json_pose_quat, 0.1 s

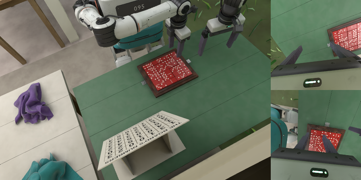R 284 131 851, 0 0 -100, 98 19 0, 61. L 380 280 902, 0 0 -100, -2 -100 0, 128. Base. Camera 834 -146 1574, -48 3 -88, 27 96 -12
{"right": {"position": [0.284, 0.131, 0.851], "rotation": [0.000, 0.636, 0.771, 0.001], "gripper": 0.061}, "left": {"position": [0.380, 0.280, 0.902], "rotation": [0.000, 1.000, -0.010, 0.000], "gripper": 0.128}, "base": [0.000, 0.000, 0.000]}

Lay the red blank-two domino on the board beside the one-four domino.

{"right": {"position": [0.286, 0.096, 0.892], "rotation": [0.000, 0.595, 0.803, 0.001], "gripper": 0.101}}
